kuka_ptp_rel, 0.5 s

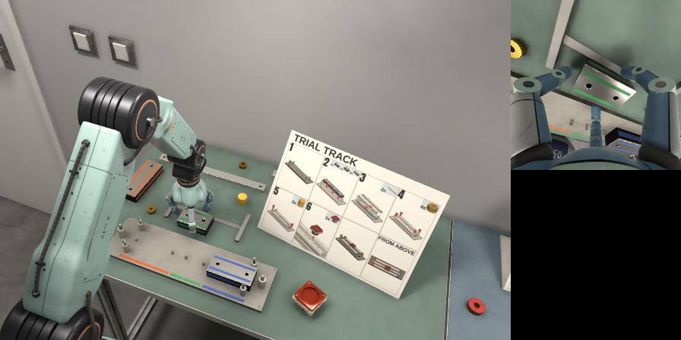R joints -1 37 106 0 32 91, 482 7 31, 0 0 -100, -1 -100 0, 82, tips 0 -48 147, 42 25 147, -43 25 147. Torso joints 312. Base. Camera -196 -371 1011, 67 20 -71, 34 -94 6

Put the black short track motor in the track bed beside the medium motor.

PTP_REL {A1 -0.03, A2 0.82, A3 -0.32, A4 -0.01, A5 -0.50, A6 0.04}
GRIP(81.4)
